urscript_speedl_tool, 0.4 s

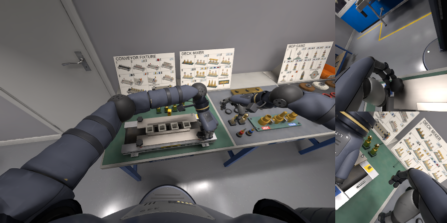R 307 434 349, -1 100 0, -42 0 91, 68, tips 15 5 124, 23 89 125, 7 88 126, -10 40 66, -21 39 60. L 170 504 272, 1 100 0, -51 0 86, 0, tips 2 -46 117, 24 -65 124, 6 -55 122, -10 -43 56, -22 -42 51. Base. Head 0 50. Camera 603, 0 77 64, 100 0 0

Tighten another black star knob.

speedl(in_tool([0.001, 0.001, 0.000, 0.00, 0.00, 0.00]), a=5) # right
rq_move(74) # right
set_thumb([0.000, 0.000, 0.000]) # right
set_index([0.000, 0.000, 0.000]) # right
set_middle([0.000, 0.000, 0.000]) # right
set_ring([0.000, 0.000, 0.000]) # right
set_little([0.000, 0.000, 0.000]) # right
speedl(in_tool([0.001, 0.001, -0.002, 0.00, 0.00, 0.00]), a=5) # left
rq_move(204) # left
set_thumb([-0.008, 0.086, 0.031]) # left
set_index([0.004, -0.057, 0.017]) # left
set_middle([0.001, -0.054, 0.014]) # left
set_ring([0.000, 0.006, 0.016]) # left
set_little([0.001, 0.005, 0.011]) # left
set_base([0.000, 0.000, 0.002])
set_head([0.00, 0.00])
